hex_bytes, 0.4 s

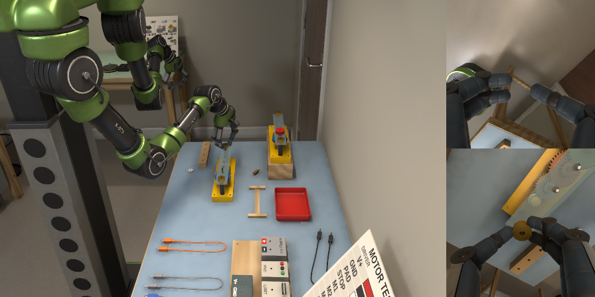R -29 754 1297, 0 100 0, -76 0 -65, 17, tips 0 -17 145, 12 17 147, -12 17 146. L -267 710 1789, 0 100 0, 89 0 46, 22, tips 0 20 130, 12 -19 130, -12 -19 131. Base. Camera 851, -3 51 86, 100 5 0

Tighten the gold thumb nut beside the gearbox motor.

80C7F88027F57FBB04FBE800800800800800800800800800800800800800800800D2C800800800800800800800800800800800800
